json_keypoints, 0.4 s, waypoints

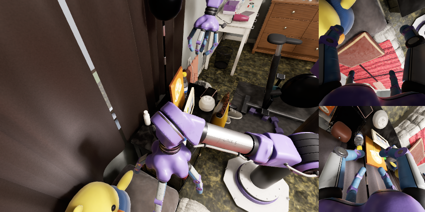R 566 -402 1107, 20 26 -95, 41 85 32, 66, tips 0 -43 179, 43 0 179, 0 43 179, -43 0 179. L 757 278 1004, 7 17 -98, -25 -95 -18, 195, tips 0 110 179, 110 0 179, 0 -110 179, -110 0 179. Camera 743 452 1568, 7 -67 -74, -100 -4 -6
{"right": {"points": [542.4, -433.1, 1220.4, 548.3, -438.8, 1093.2, 583.9, -365.4, 1120.7], "thumb": [0.0, -42.9, 178.5], "index": [42.8, 0.0, 178.5], "middle": [0.0, 42.8, 178.5], "ring": [-42.8, 0.0, 178.5]}, "left": {"points": [749.0, 257.6, 1122.2, 729.5, 175.5, 984.8, 784.4, 380.1, 1023.6], "thumb": [0.0, 109.8, 178.8], "index": [109.9, 0.0, 178.8], "middle": [0.0, -109.9, 178.8], "ring": [-109.9, 0.0, 178.8]}}

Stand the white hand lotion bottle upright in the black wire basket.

{"right": {"points": [544.7, -425.2, 1226.3, 552.7, -428.6, 1099.2, 588.2, -356.2, 1128.4], "thumb": [0.0, -42.9, 177.8], "index": [43.3, 0.0, 178.7], "middle": [0.0, 43.3, 178.7], "ring": [-43.3, 0.0, 178.7]}, "left": {"points": [748.9, 271.5, 1123.4, 731.5, 190.8, 984.9, 783.8, 395.5, 1026.5]}}
